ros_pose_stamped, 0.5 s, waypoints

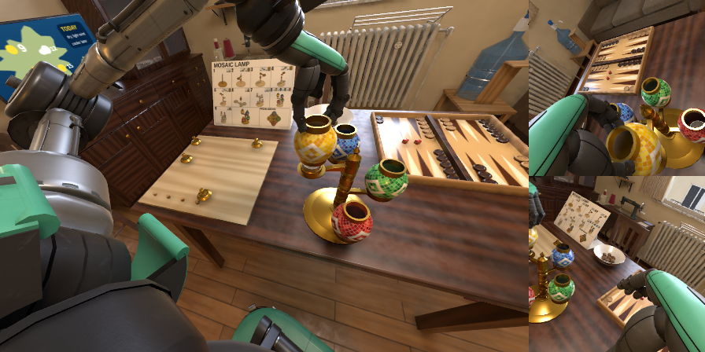R 512 -229 346, -10 37 -92, 73 66 19, 96, tips 15 -12 123, 21 106 124, 4 106 125, -13 107 122, -28 104 102. L 435 155 307, -2 -2 -100, -86 50 1, 41, tips 15 -17 124, 23 -74 125, 6 -73 125, -10 -42 56, -22 -42 51. Base. Head 35 37. Camera 154 50 475, 52 46 -72, 57 -81 -11
right_pose: {position: {x: 0.5119, y: -0.2286, z: 0.3463}, orientation: {x: -0.385, y: -0.902, z: -0.154, w: 0.120}}
right_gripper: {position: 0.0960}
right_thumb: {thumb_x: 0.0150, thumb_y: -0.0120, thumb_z: 0.1231}
right_index: {index_x: 0.0211, index_y: 0.1056, index_z: 0.1242}
right_middle: {middle_x: 0.0040, middle_y: 0.1062, middle_z: 0.1253}
right_ring: {ring_x: -0.0125, ring_y: 0.1067, ring_z: 0.1216}
right_little: {little_x: -0.0281, little_y: 0.1044, little_z: 0.1022}
left_pose: {position: {x: 0.4351, y: 0.1548, z: 0.3072}, orientation: {x: 0.498, y: -0.867, z: 0.003, w: 0.012}}
left_gripper: {position: 0.0409}
left_thumb: {thumb_x: 0.0151, thumb_y: -0.0175, thumb_z: 0.1244}
left_index: {index_x: 0.0235, index_y: -0.0736, index_z: 0.1254}
left_middle: {middle_x: 0.0056, middle_y: -0.0730, middle_z: 0.1250}
left_ring: {ring_x: -0.0105, ring_y: -0.0421, ring_z: 0.0562}
left_little: {little_x: -0.0219, little_y: -0.0418, little_z: 0.0509}
base: {forward: 0.0000, left: 0.0000, turn_left: 0.000}
head: {pan: 0.619, tilt: 0.647}

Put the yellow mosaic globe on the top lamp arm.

right_pose: {position: {x: 0.5117, y: -0.2286, z: 0.3464}, orientation: {x: -0.385, y: -0.902, z: -0.154, w: 0.120}}
right_thumb: {thumb_x: 0.0149, thumb_y: -0.0119, thumb_z: 0.1231}
left_pose: {position: {x: 0.4353, y: 0.1560, z: 0.3001}, orientation: {x: 0.498, y: -0.867, z: 0.003, w: 0.012}}
left_gripper: {position: 0.0263}
left_thumb: {thumb_x: 0.0170, thumb_y: -0.0414, thumb_z: 0.1184}
left_index: {index_x: 0.0221, index_y: -0.0596, index_z: 0.1224}
left_middle: {middle_x: 0.0055, middle_y: -0.0613, middle_z: 0.1212}
left_ring: {ring_x: -0.0107, ring_y: -0.0424, ring_z: 0.0560}
left_little: {little_x: -0.0215, little_y: -0.0418, little_z: 0.0508}
base: {forward: 0.0001, left: -0.0001, turn_left: 0.000}
